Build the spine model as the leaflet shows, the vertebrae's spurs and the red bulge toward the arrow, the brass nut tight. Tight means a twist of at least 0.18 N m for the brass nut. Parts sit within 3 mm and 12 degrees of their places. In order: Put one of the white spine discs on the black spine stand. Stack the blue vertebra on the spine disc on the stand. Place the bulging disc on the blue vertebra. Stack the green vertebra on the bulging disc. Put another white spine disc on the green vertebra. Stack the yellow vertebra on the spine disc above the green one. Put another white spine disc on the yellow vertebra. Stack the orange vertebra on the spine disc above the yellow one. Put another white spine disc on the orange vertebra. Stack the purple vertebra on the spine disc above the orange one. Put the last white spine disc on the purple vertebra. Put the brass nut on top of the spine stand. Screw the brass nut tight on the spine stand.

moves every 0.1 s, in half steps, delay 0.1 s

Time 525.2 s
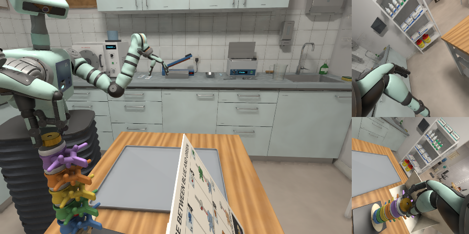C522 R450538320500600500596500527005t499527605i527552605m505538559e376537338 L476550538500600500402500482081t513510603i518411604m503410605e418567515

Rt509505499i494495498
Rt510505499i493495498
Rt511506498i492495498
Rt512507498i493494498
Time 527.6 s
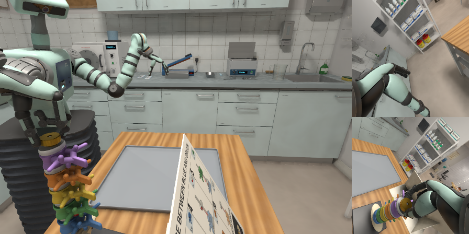C522 R450539320500600500596500527012t504523605i520556605m505538559e376537338 L476550538500600500402500482081t513510603i518411604m503410605e418567515

Rt510509498i494492498
Rt508510498
R497496502t504499500i497502500
Rt503496500i499504500
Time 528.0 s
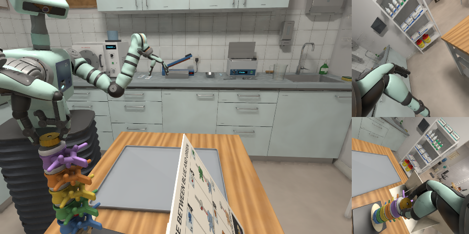C522 R450539320500600500596500527015t512521605i513558605m505538559e376537338 L476550538500600500402500482081t513510603i518411604m503410605e418567515

Ri499505500
Rt496498500i505503500
Rt488501500i512499500
Rt483506500i516494500
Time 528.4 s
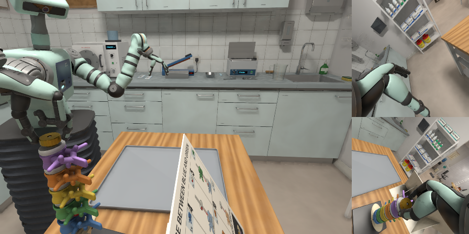C522 R450539320500600500596500527021t512517605i515563606m505538559e376537338 L476550538500600500402500482081t513510603i518411604m503410605e418567515

Rt485508499i512493500
Rt494509499i505492499
Rt503510500i498491499
Rt508511500i494489498
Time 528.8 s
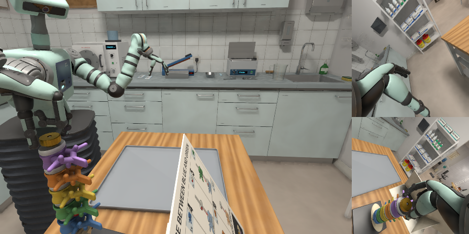C522 R450539320500600500596500527008t496525605i529554605m505538559e376537338 L476550538500600500402500482081t513510603i518411604m503410605e418567515

Rt509507500i495492498
Ri495493498
Rt509505500i495494498
Rt510505499i494495497
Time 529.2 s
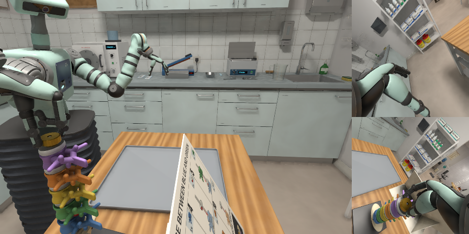C522 R450539320500600500596500527006t499527605i526552605m505538559e376537338 L476550538500600500402500482081t513510603i518411604m503410605e418567515

Rt511505498i493495497
Rt512506498i492494497
Rt512507498i492493498
Rt511509498i493492498
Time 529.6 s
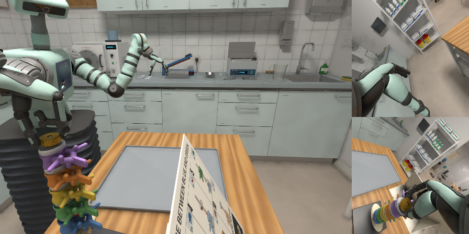C522 R450539320500600500596500527013t505522605i519557605m505538559e376537338 L476550538500600500402500482081t513510603i518411604m503410605e418567515

Rt510510498
Rt505501500i497500500
Rt503498500i498503500
Rt502496500i499504500
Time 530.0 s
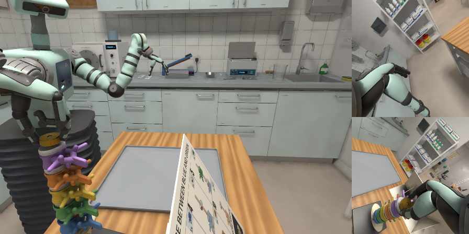C522 R450539320500600500596500527016t513520605i512559605m505538559e376537338 L476550538500600500402500482081t513510603i518411604m503410605e418567515

Rt498497500i502503500
Rt491499500i509501500
Rt485504500i515496500
Rt484508499i515493500
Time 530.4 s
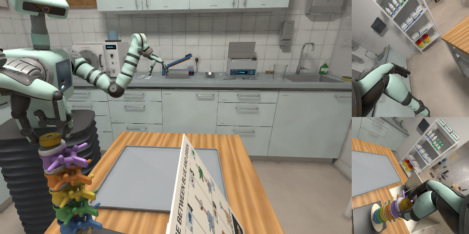C522 R450539320500600500596500527020t508517605i518562606m505538559e376537338 L476550538500600500402500482081t513510603i518411604m503410605e418567515

Rt491509499i509492500
Rt500510499i501491499
Rt506511500i495490498
Rt508510500i494490498
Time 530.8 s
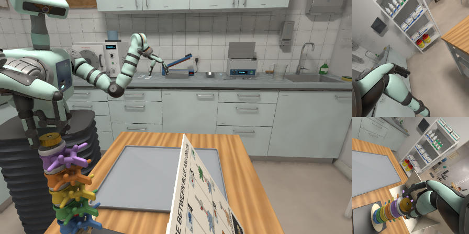C522 R450539320500600500596500527006t498526605i529553605m505538559e376537338 L476550538500600500402500482081t513510603i518411604m503410605e418567515

Rt508506500i494493498
Rt509506500i494494498
Rt510505499i494494497
Rt511505498i493494497
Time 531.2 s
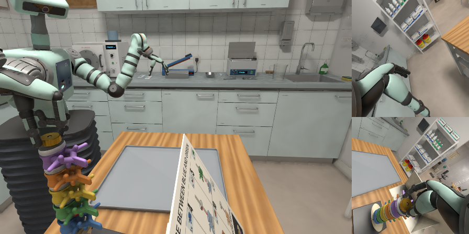C522 R450539320500600500596500527007t500526605i525553606m505538559e376537338 L476550538500600500402500482081t513510603i518411604m503410605e418567515

Rt512506498i493494497
Rt512507498i492494498
Rt512509498i493492498
Rt510510498i494491498
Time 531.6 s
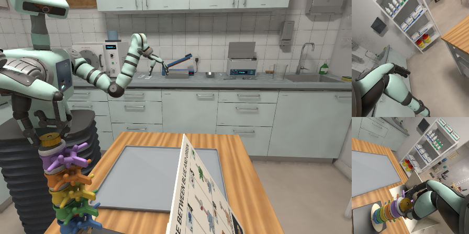C522 R450539320500600500596500527014t507521605i518557605m505538559e376537338 L476550538500600500402500482081t513510603i518411604m503410605e418567515

Rt508511498
Rt504499500i498502500
Rt502496500i499504500
Rt500496499i500504499
